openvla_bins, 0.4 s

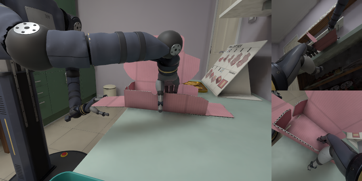R 97 53 502, -4 99 14, 27 -13 96, 96, tips 15 -12 123, 21 104 125, 3 110 124, -13 107 122, -28 105 102. L -147 95 714, 93 31 -18, -24 91 32, 52, tips 15 -13 125, 21 -81 125, 3 -80 125, -12 -80 122, -28 -83 109. Base. Camera 1011, 1 -96 -27

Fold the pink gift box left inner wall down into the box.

128 128 128 128 128 128 255 128 128 128 128 128 128 129 125 129 128 128 128 128 128 128 125 129 121 128 128 128 139 128 128 128 128 128 128 128 128 128 128 128 128 128 128 128 128 128 128
